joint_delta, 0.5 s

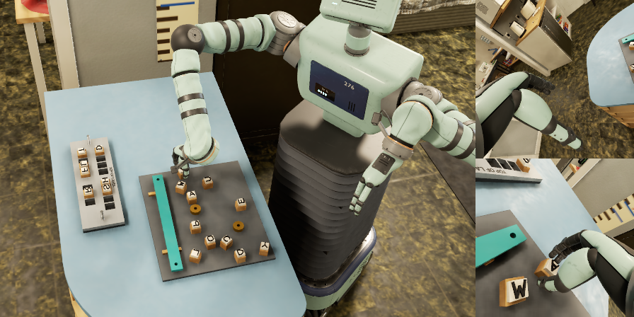R joints 108 49 -114 93 -116 111 -43, 496 -244 35, 0 0 -100, -41 -91 -1, 34, tips 13 16 105, 18 63 105, 4 62 105. L joints 88 89 -37 116 124 -112 87, 484 284 336, 0 0 -100, -100 0 0, 81, tips 13 10 103, 18 -89 104, 3 -90 105. Torso joints 185. Base. Camera 1359 541 1308, -57 -39 -72, -63 77 8

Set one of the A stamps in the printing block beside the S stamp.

R498501500501498497502501t500500500i500500500m500500500 B500500500
